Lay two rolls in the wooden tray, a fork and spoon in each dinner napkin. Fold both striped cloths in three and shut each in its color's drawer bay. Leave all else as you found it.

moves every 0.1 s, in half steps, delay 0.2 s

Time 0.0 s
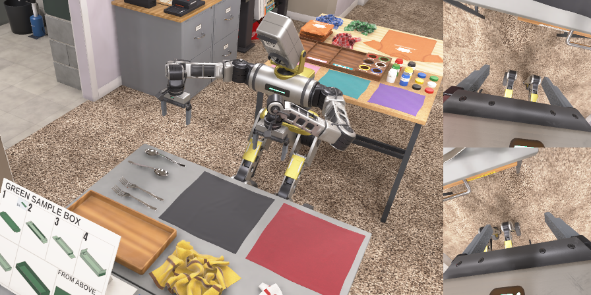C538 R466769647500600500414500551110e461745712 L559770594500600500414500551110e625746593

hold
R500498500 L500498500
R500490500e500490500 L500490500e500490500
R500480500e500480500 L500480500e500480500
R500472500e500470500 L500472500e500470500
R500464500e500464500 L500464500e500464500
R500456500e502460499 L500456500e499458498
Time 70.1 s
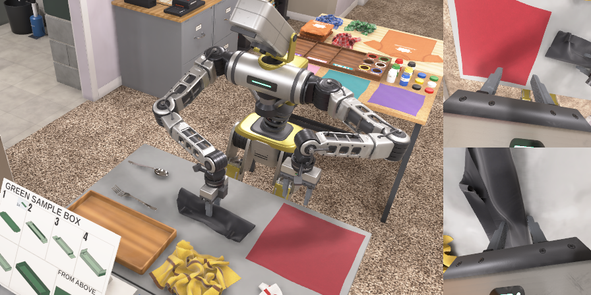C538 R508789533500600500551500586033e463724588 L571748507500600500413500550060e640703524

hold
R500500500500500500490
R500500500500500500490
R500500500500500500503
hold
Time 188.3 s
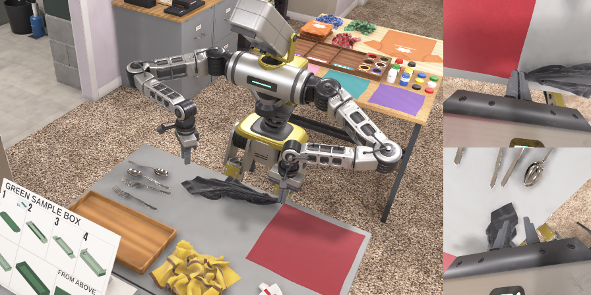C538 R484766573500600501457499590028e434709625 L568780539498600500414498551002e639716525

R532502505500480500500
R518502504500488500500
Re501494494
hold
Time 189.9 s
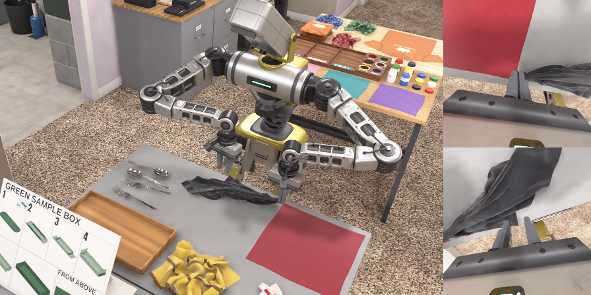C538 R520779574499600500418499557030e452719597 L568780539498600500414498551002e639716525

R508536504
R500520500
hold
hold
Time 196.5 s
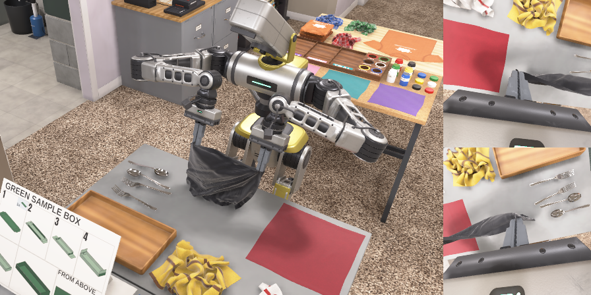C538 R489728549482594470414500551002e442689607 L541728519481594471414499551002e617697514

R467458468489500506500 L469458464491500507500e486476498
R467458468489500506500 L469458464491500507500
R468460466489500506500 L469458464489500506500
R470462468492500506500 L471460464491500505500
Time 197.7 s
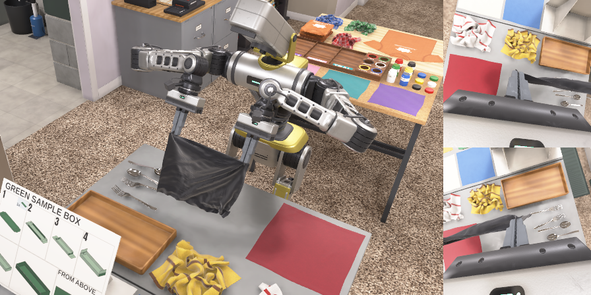C538 R475710535474587457414500551002e442683608 L528710503473587458414498551002e609689514

hold
hold
hold
hold
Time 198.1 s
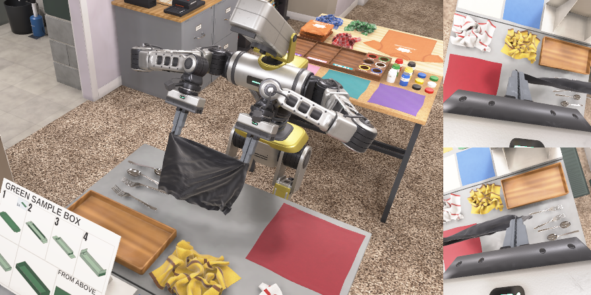C538 R476710535474587457414500551002e442683608 L528710503473587458414498551002e609689514

hold
hold
hold
hold
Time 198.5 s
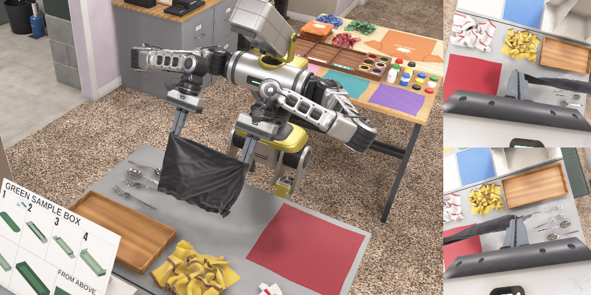C538 R476710535474587457414500551002e442683608 L528710503473587458414498551002e609689514

hold
hold
hold
hold
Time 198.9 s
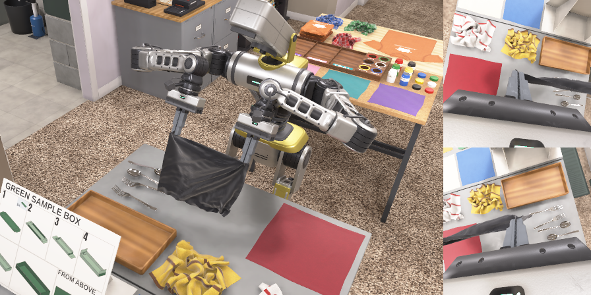C538 R476710535474587457414500551002e442683608 L528710503473587458414498551002e609689514

hold
hold
hold
hold
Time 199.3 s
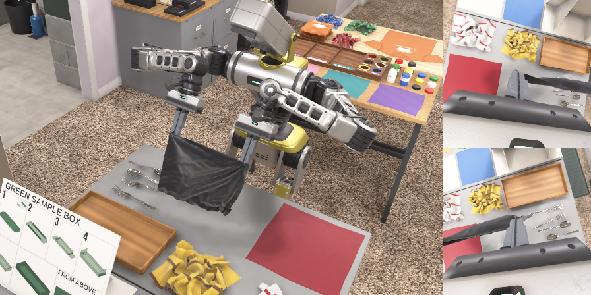C538 R476710535474587457414500551002e442683608 L528710503473587458414498551002e609689514

hold
R495502494 L497502492
R490502487 L492504486
R485504478 L487506477
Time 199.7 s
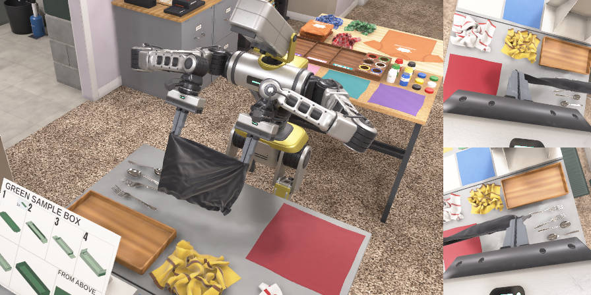C538 R475710535474587457414500551002e442683608 L528710503473587458414498551002e608689514

R480506472 L485506471
R478508472 L482508468
R478506472 L482508468
R479506471 L484506467
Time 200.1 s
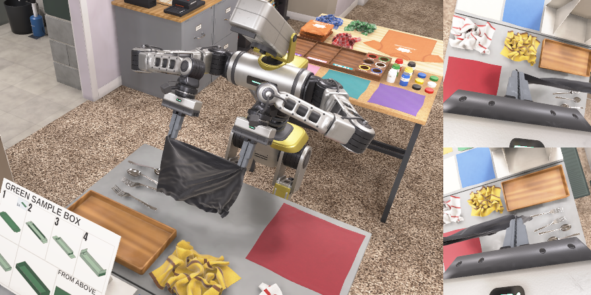C538 R472711530474587458414500551002e443684607 L525711498473587458414498551002e606690513

R480506472 L485506468
R484504477 L489506476
R488502484 L492504483
R492502493 L495502491
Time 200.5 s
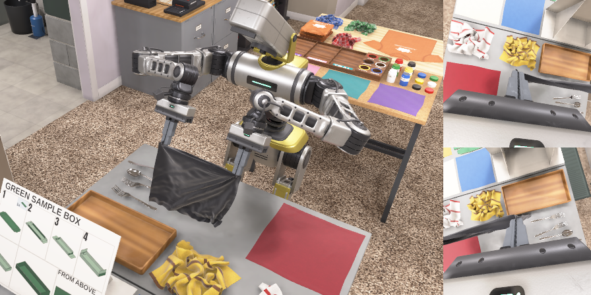C538 R468712523474587458414500551002e444685605 L521713491473587458414498551002e603691513

hold
hold
hold
hold
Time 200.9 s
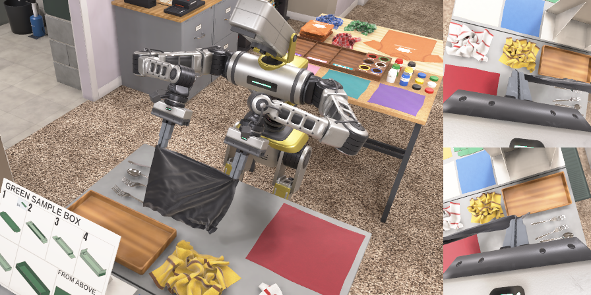C538 R466713522474587457414500551002e444685604 L520713489473587458414498552002e603691513

hold
hold
hold
hold
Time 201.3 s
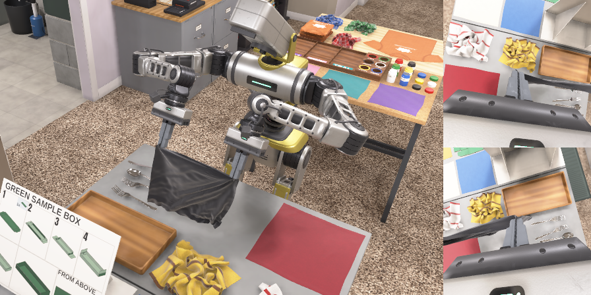C538 R466713522474587457414500551002e444685604 L520713490473587458414498551002e603691513

hold
hold
hold
hold
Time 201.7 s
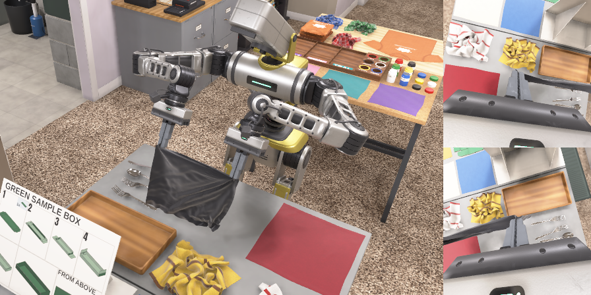C538 R466713522474587457414500551002e444685604 L520713490473587458414498551002e603691513

hold
hold
hold
hold
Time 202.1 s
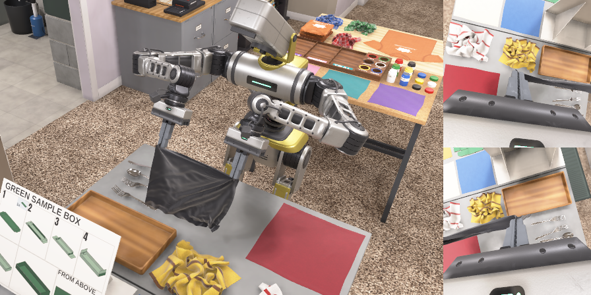C538 R466713522474587457414500551002e444685604 L520713490473587458414498551002e603691513

hold
hold
R501510504 L505508503
R503520508 L509518508
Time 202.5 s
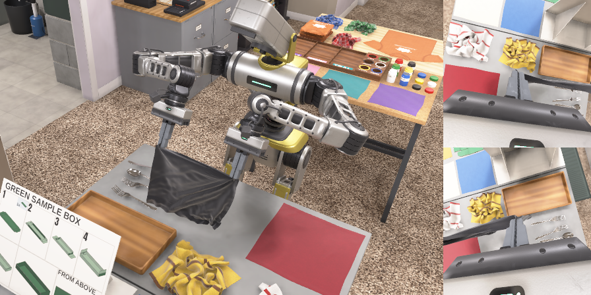C538 R466713522474587457414500551002e444685604 L520713490473587458414498551002e603691513

R506532513 L510532513
R508540517 L512540516
R509544521 L515542522
R511542524 L516542523e521510501
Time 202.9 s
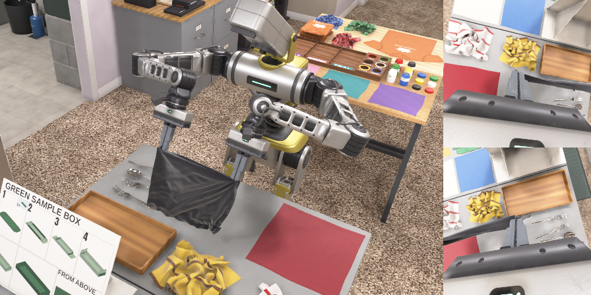C538 R468718524474587457414500551002e442688606 L522718492473587458414498551002e606695513

R511540524502500499500 L517542525502500496500e518512501
R514540524506500498500 L517538525505500496500e516518500
R514538527506500498500 L518538526505500496500e516516500
R515536529506502498500 L518538526506500495500
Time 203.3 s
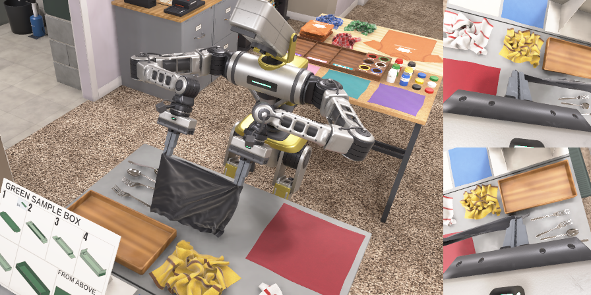C538 R470727529475587458414500551002e441692608 L525727497473587459414498552002e609698513

R515536532508502497500 L517538528506500495500
R516536530509500495500 L520538528506498495500
R516536530509500495500 L520536528508500494500
R516536530508500497500 L518536529509500495500
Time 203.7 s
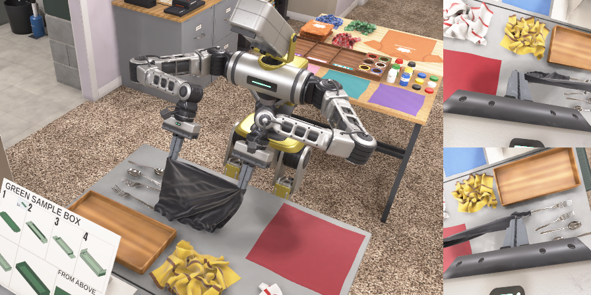C538 R474735535477590462414500551002e439696610 L528735503476589463414498552002e612701514

R516538530508500497500 L518536529509500495500
R516536530508500497500 L520538528506500495500
R516536530508500497500 L520538528506500495500
R518536532508500497500 L518538529506500495500
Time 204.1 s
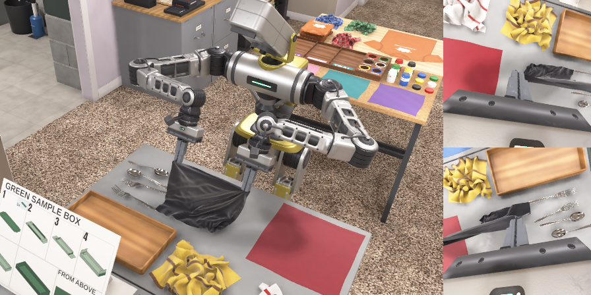C538 R478743541480592467414500551002e439699611 L532743509479592468414498551002e614705514

R518536529508502497500 L518536529506500495500
R518536529508502497500 L520538528508500494500
R518534529508500497500 L521536529508500494500
R516534530508500494500 L521536529508500497500
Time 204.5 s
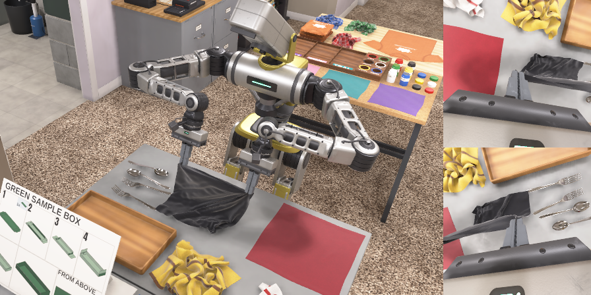C538 R482750547483594472414500552002e438702612 L536751515481594472414498551002e616708515

R516534530508500494500 L519534531508500497500
R516536530508500497500 L519534531508500494500e507506502
R516536530508500497500 L521534529508500494500
R518536532509500495500 L521534529508500494500
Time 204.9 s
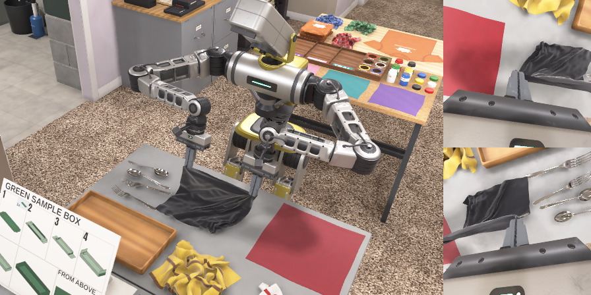C538 R486758554487596477414500552002e438706613 L540758522484596478414498551002e618711516

R518534532509500495500 L519534531508500494500
R518534532508500497500 L519534531506500495500
R518532532508500497500 L519534531508500497500
R519532534508500497500 L519532531509500495500
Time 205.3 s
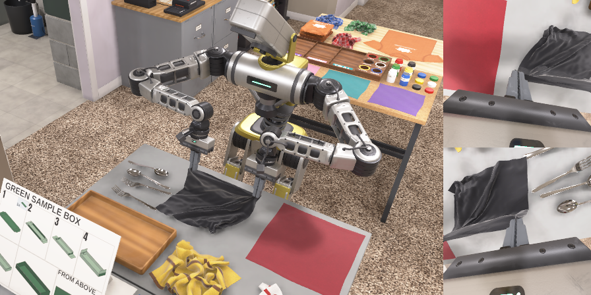C538 R490765560490598483414500551002e438710614 L544766529488598483414498551002e620714517

R518532532509500495500 L521532529508500494500
R518534532509500495500 L521532529508500494500
R519534534509500495500 L520532532508500494500
R519532534509500495500 L520532532508500494500
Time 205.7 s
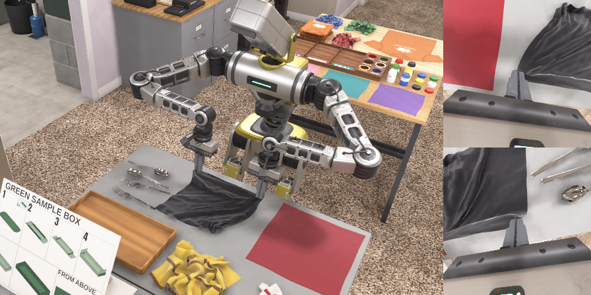C538 R494773567493599488414500551002e439714615 L548773535491599489414498551002e621718518

R519530534508500497500 L520532532508500494500
R519530534508500497500e501510502 L522530531508500497500
R520528535508500497500e501510502 L523528533508500497500
R520526535508500497500e504518505 L523526535506500495500
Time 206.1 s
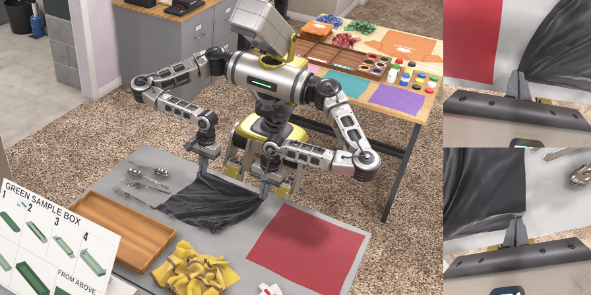C538 R498780575496600494414500551002e439718616 L552780542495600495414498551002e623721520

R521526537505500496500e505520506 L523524535505500496500
R521522537503500498500 L523522535505502496500
R516516530504500499500 L519518531
R511512524 L515512522
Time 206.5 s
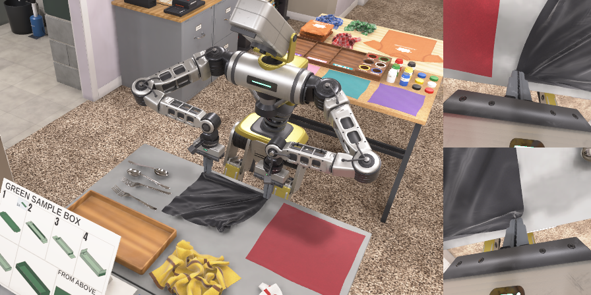C538 R503785582499600498414501552002e440722617 L557785550497600499414498551002e625725521

R507506512 L509506511502500499500
hold
R498502501
hold
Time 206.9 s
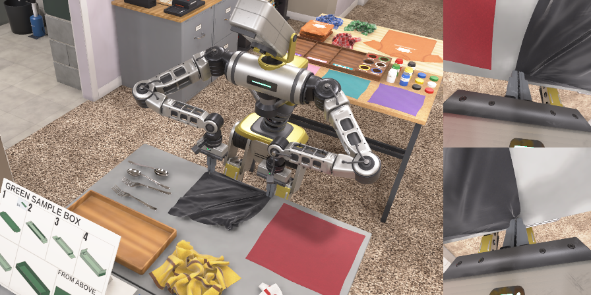C538 R505787586500600500414500552002e441723617 L559787554498600501414498551002e625726522

hold
R500504500 L500504500
R502508499 L497508500
R502508499 L497506500
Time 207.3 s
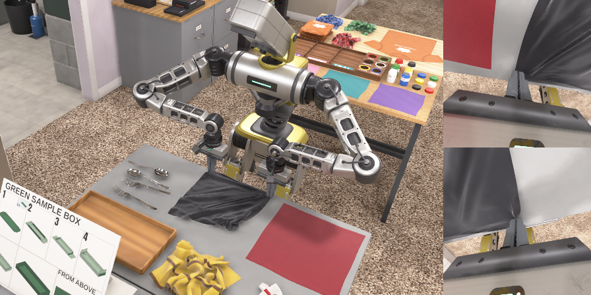C538 R505787586500600500414500552002e441724617 L559787554498600501414498551002e625726522

hold
hold
hold
L502502499500500500514
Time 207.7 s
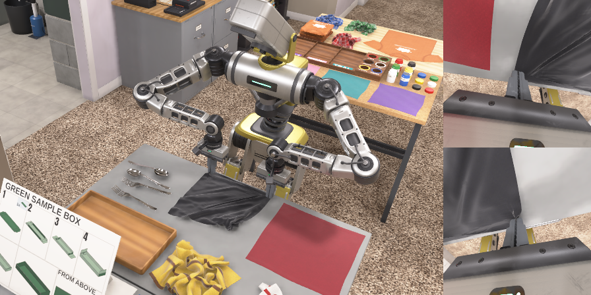C538 R505789586500600500414500552002e441724617 L559788554498600501414498551002e625727522

L503502498500500500511
L506500498
L508500497500500500509
L509500495
L509500495500500500508
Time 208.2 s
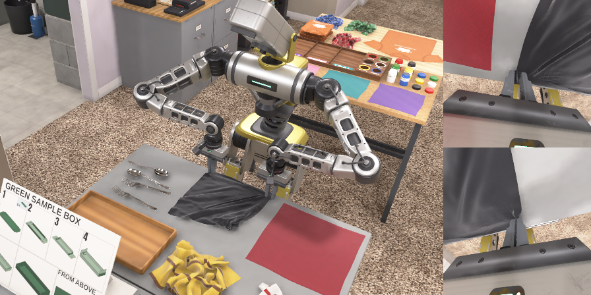C538 R505789586500600500414500552002e441724617 L560789554498600501414498551013e626726522

L505500496
L503500498
hold
hold
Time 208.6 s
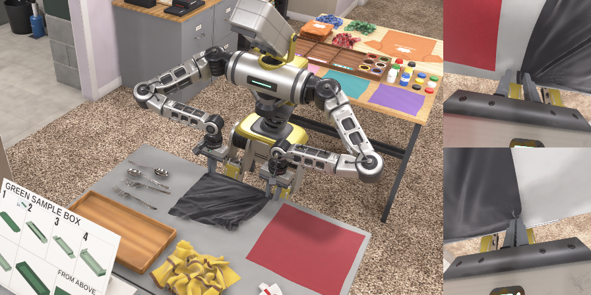C538 R505789586500600500414500552002e441724617 L561789553498600501414498551026e628725523

hold
L500484497
L501468494
L494456482
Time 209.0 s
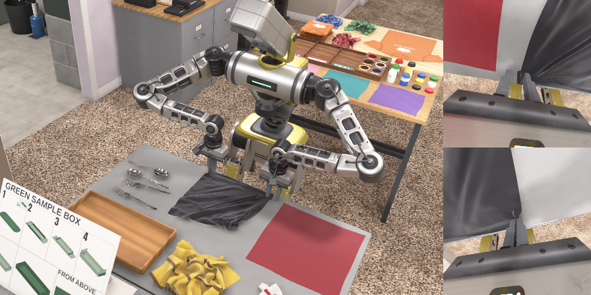C538 R505789586500600500414500552002e441724617 L562787552498600501414498551026e628725523

L485454471499498498505e488470484
L469464458500494500500
L460478450502492499500
L457486445502490499500
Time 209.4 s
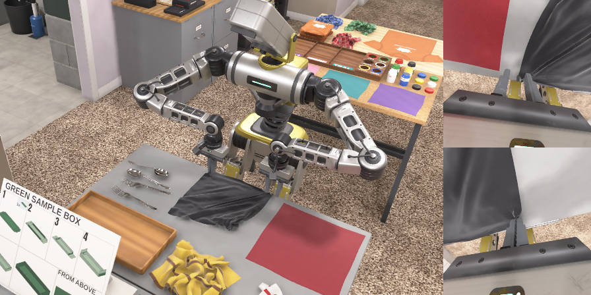C538 R505789586500600500414500552002e441724617 L558778546498600501413498550031e626719520

L454490445500490500500
L454494445500490500500
L454496445498488501500
L455496446498486501500
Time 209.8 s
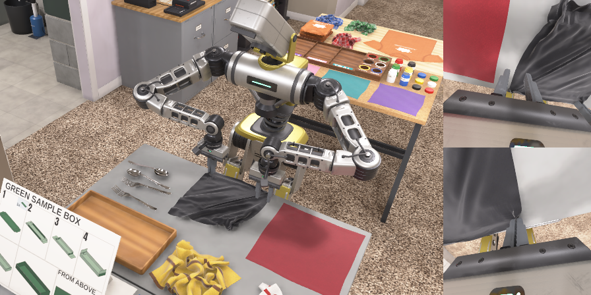C538 R505789586499600500414500552002e441724617 L548776534499600501410498543031e619718518

L455498446500486500500
L453502448500486500500
L453508448500484500500
L453520450498480501500e456500496
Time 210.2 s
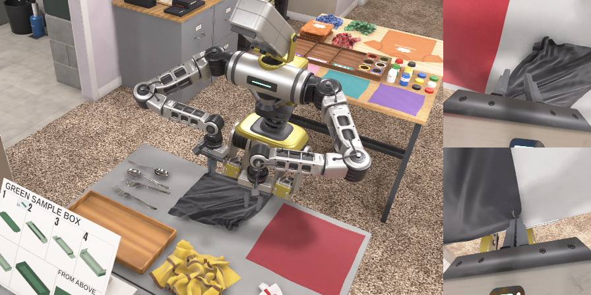C538 R505789586499600500414500552002e441724617 L538776522499600501406498533031e611719516

L457530455498478501500e459506499
L468532466500482500500
L477524477500486500500
L489512489
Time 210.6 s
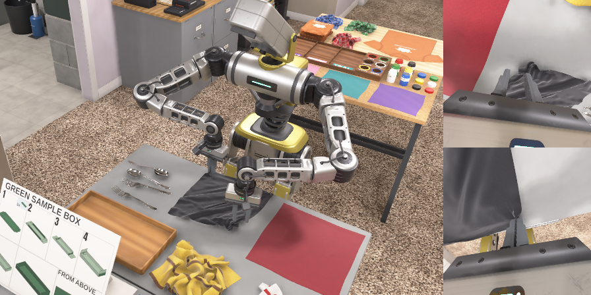C538 R505789586500600500414500552002e441724617 L529781513499600502402499519031e602720516

L498504497
hold
L500500500
R500500500 L500500500498500501503
L498502501
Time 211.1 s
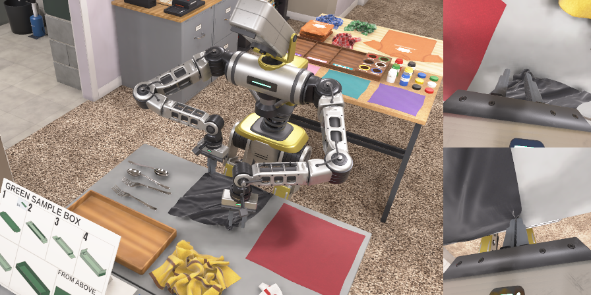C538 R505789586500600500414500552002e441724617 L528783511499600501401499515031e600721516

L497506502500500500500
L497510502500500500495
L498514504
L499516506
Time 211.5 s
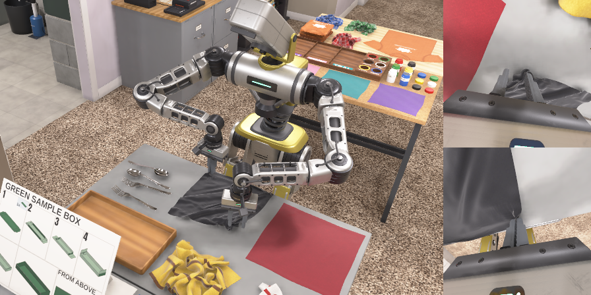C538 R505789586500600500414500552002e441724617 L527784511498600501401498515034e600722516

L498516504
L498516501
L500516500
L500512500
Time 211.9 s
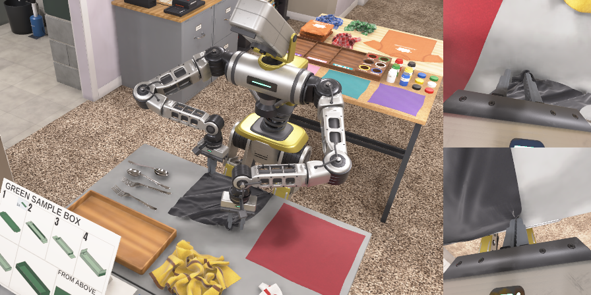C538 R505789586500600500414500552002e441724617 L527787512498600501401498515029e599724517

L500508500
hold
L500502500
hold
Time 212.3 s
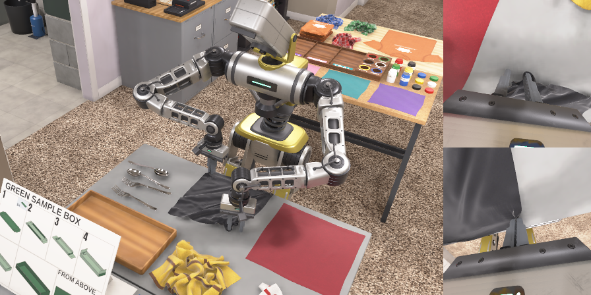C538 R505789586500600500414500552002e441724617 L527789512498600501401498515029e599724517

hold
hold
L500502500
L500504500
L500506500
L500508500
hold
L501508502502500499495
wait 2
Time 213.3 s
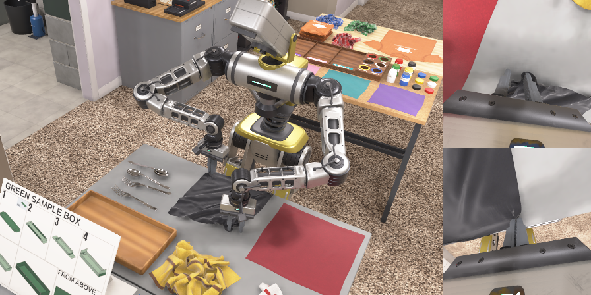C538 R505789586499600500414500552002e441724617 L527790512498600501401498516028e599725518

hold
L503506500499500498495
hold
L503508500500500497495
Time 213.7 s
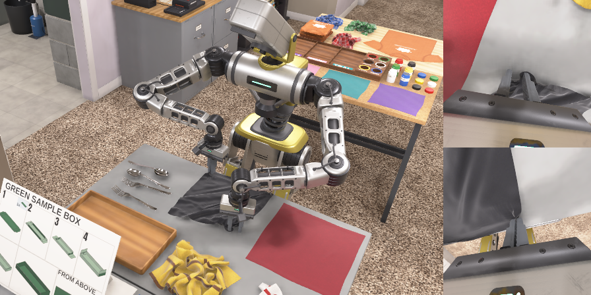C538 R505789586500600500414500552002e441724617 L526790512498600501401497515019e599725518

L500508500
L500508500500500497496
hold
hold
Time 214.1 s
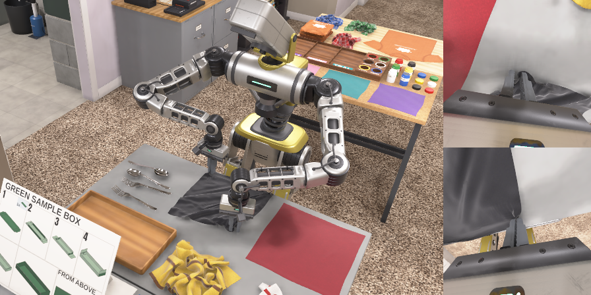C538 R505789586500600500414500552002e441724617 L526790512498600501401498516010e598725518

L501506502
hold
hold
L503508500
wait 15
L501506502
hold
hold
L503508500
hold
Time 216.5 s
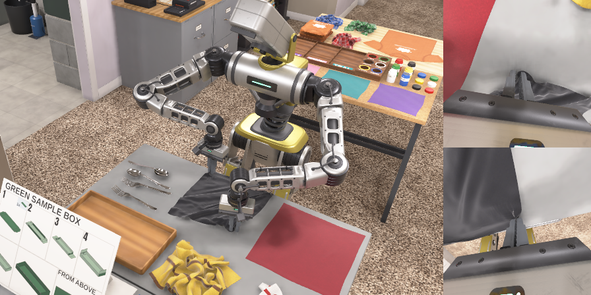C538 R505789586500600500414500552002e441724617 L526790512498600501401498516010e598725518

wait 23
L501506502500500500497
hold
L500508500
hold
hold
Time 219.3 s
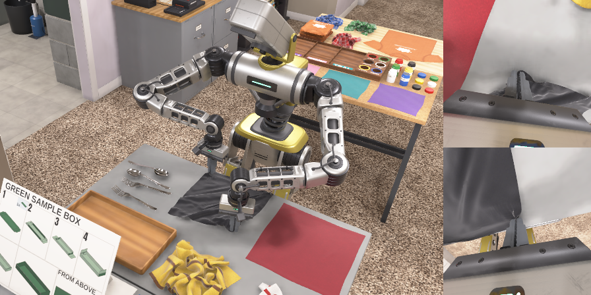C538 R505789586500600500414500552002e441724617 L526790512498600500401498516005e598725518

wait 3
L500506500
hold
hold
L500508500
hold
hold
L501506502502500499495
hold
L500508500
hold
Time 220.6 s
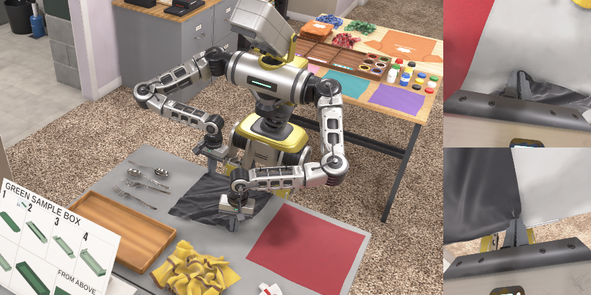C538 R505789586500600500414500552002e441724617 L526790513498600501401498516002e598725518

hold
hold
hold
L501506502
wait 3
L500498497
L502494493
L502490486
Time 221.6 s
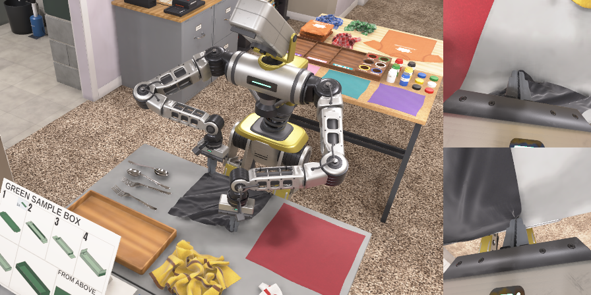C538 R505789586500600500414500552002e441724617 L526790513498600501401498516002e598725518

L499488480500502500500
L500492474500508500500
L502496473498514501500
L503498472498518501500
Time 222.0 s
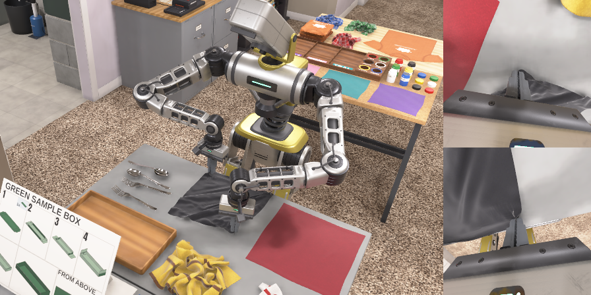C538 R505789586500600500414500552002e441724617 L526788509499600501401499517002e598723517

L504500469500520500500
L502502470500524500500
L502502473500524500500
L503500478500520500500
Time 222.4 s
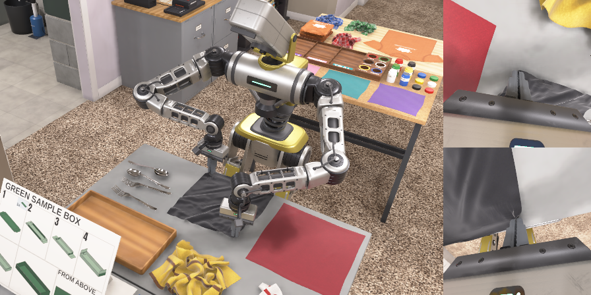C538 R505789586500600500414500552002e441724617 L527787503499600501405498531002e597722517

L502498483498514501500
L500500490
L502500496499502498500
L500500500
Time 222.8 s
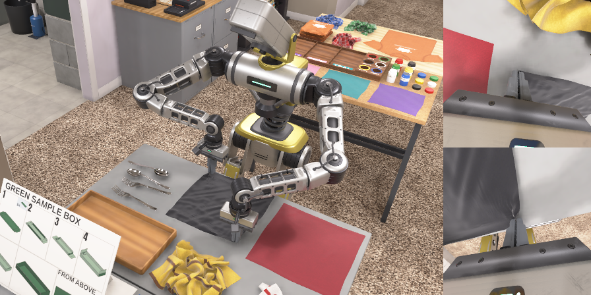C538 R505789586500600500414500552002e441724617 L527787498498600501410498543002e597722517

hold
hold
hold
L502500499
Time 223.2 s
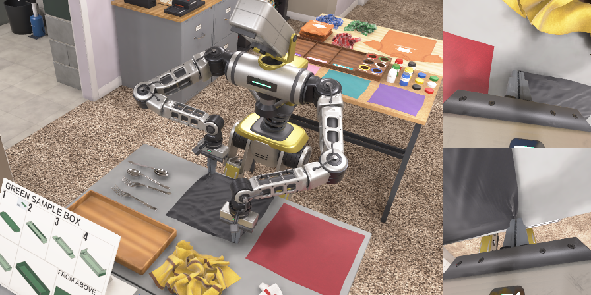C538 R505789586500600500414500552002e441724617 L527787498499600501410499544002e596722517

L502500496500502500500
L501502492
L500502490500502500500
L501500489500504500500
L501500489500504500500
